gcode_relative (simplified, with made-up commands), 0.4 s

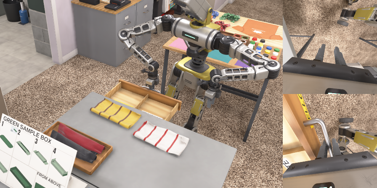R 244 -160 753, -4 -1 -100, -98 -20 4, 16. L 273 300 912, -11 -1 -99, -99 -5 11, 30. Base. Camera 1580 835 1952, -62 -51 -59, -66 75 5

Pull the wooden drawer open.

T1 G91 G1 X-9.7 Y-2.9 Z-0.8 A-0.4 B1.3 C0.1 S15.6
